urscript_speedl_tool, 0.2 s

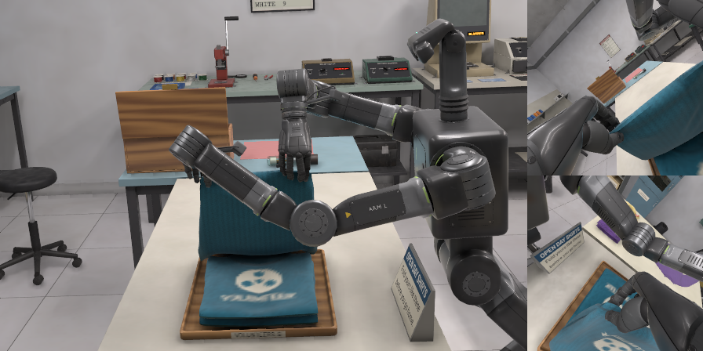R 75 483 1526, 1 97 26, -1 26 -97, 3, tips 16 32 125, 21 50 126, 8 50 126, -13 49 122, -28 49 109. L -155 484 1528, -1 90 43, 0 43 -90, 3, tips 16 -37 125, 20 -56 127, 3 -55 126, -13 -47 122, -28 -49 109. Base. Camera 783, -1 30 95, 100 4 0

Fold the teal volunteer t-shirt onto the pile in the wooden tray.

speedl(in_tool([0.001, 0.101, 0.034, 0.07, 0.00, 0.01]), a=5) # right
rq_move(255) # right
set_thumb([0.000, 0.000, 0.000]) # right
set_index([0.000, 0.000, 0.000]) # right
set_middle([0.000, 0.000, 0.000]) # right
set_ring([0.000, 0.000, 0.000]) # right
set_little([0.000, 0.000, 0.000]) # right
speedl(in_tool([-0.002, 0.106, 0.015, 0.00, 0.03, 0.01]), a=5) # left
rq_move(255) # left
set_thumb([0.000, 0.000, 0.000]) # left
set_index([0.000, 0.000, 0.000]) # left
set_middle([0.000, 0.000, 0.000]) # left
set_ring([0.000, 0.000, 0.000]) # left
set_little([0.000, 0.000, 0.000]) # left
set_base([0.000, 0.000, 0.00])
